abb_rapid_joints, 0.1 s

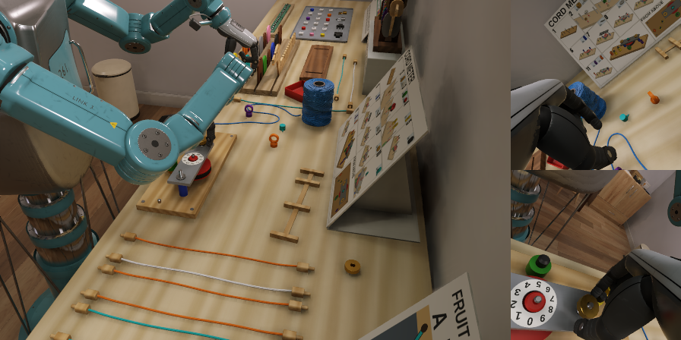R joints 55 12 -57 83 81 -90 -70, 401 3 84, 0 0 -100, -61 80 0, 22, tips 15 21 125, 15 72 126, 6 44 74. L joints 46 30 -30 109 36 -89 22, 536 180 175, 0 0 -100, -95 30 0, 17, tips 15 -25 124, 15 -69 126, 7 -44 74. Torso joints 326. Base. Camera 376 -909 643, 14 79 -59, 98 -18 -1
T_ROB_R: MoveAbsJ [55.3,12.3,-57.1,83.1,81.5,-90.2,-69.5], vmax, fine, tool0;
T_ROB_R: g_MoveTo 21.9;
T_ROB_R: Set_thumb [15.0,21.1,124.6];
T_ROB_R: Set_index [14.9,72.3,125.8];
T_ROB_R: Set_middle [6.3,43.7,74.0];
T_ROB_L: MoveAbsJ [45.6,29.7,-30.4,108.6,35.9,-89.1,21.6], vmax, fine, tool0;
T_ROB_L: g_MoveTo 16.8;
T_ROB_L: Set_thumb [15.2,-24.5,124.3];
T_ROB_L: Set_index [15.2,-68.9,125.8];
T_ROB_L: Set_middle [6.5,-43.8,73.9];
Set_torso [325.8];
Set_base [0.0,0.0,0.0];

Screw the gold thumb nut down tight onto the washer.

T_ROB_R: MoveAbsJ [59.5,7.6,-60.2,74.4,84.8,-97.5,-84.3], vmax, fine, tool0;
T_ROB_R: g_MoveTo 21.5;
T_ROB_R: Set_thumb [15.2,21.1,124.6];
T_ROB_R: Set_index [14.8,72.0,125.7];
T_ROB_R: Set_middle [6.2,43.0,73.5];
T_ROB_L: MoveAbsJ [45.6,29.7,-30.3,108.6,35.9,-89.0,21.6], vmax, fine, tool0;
T_ROB_L: g_MoveTo 16.4;
T_ROB_L: Set_thumb [15.5,-25.1,124.3];
T_ROB_L: Set_index [15.1,-68.7,125.7];
T_ROB_L: Set_middle [6.5,-43.9,74.1];
